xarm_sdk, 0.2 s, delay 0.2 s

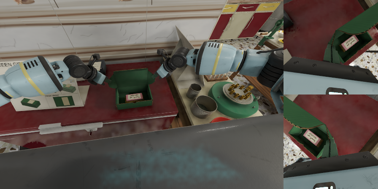R 566 -154 164, 38 43 -82, 75 -66 1, 2. L 561 119 167, 39 -40 -83, -72 -69 0, 2. Base. Head -8 52. Camera 93 -11 609, 61 -9 -79, -14 -99 0
right.set_servo_cartesian([565.8, -154.5, 164.3, 179.6, -34.6, 49.2])
right.set_gripper_position(15)
left.set_servo_cartesian([560.7, 119.3, 167.3, -179.7, -34.3, -46.4])
left.set_gripper_position(15)
base.move(0.0, 0.0, 0.0)
head.move(-8.1, 52.1)

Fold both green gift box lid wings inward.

right.set_servo_cartesian([557.6, -146.9, 164.1, 179.8, -33.8, 34.3])
right.set_gripper_position(0)
left.set_servo_cartesian([553.8, 111.0, 167.5, -180.1, -33.7, -31.4])
left.set_gripper_position(0)
base.move(-0.1, -0.1, 0.0)
